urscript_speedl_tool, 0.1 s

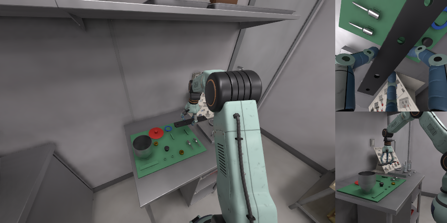R 157 514 582, 0 100 0, -34 0 94, 57, tips 0 -33 148, 32 21 147, -32 21 148. Base. Camera 665, 0 60 80, 100 0 0

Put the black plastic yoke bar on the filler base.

speedl(in_tool([-0.130, -0.049, -0.074, 0.00, 0.00, 0.00]), a=5)
rq_move(179)
set_thumb([0.000, 0.000, 0.000])
set_index([0.000, 0.000, 0.000])
set_middle([0.000, 0.000, 0.000])
set_base([0.000, 0.000, 0.00])
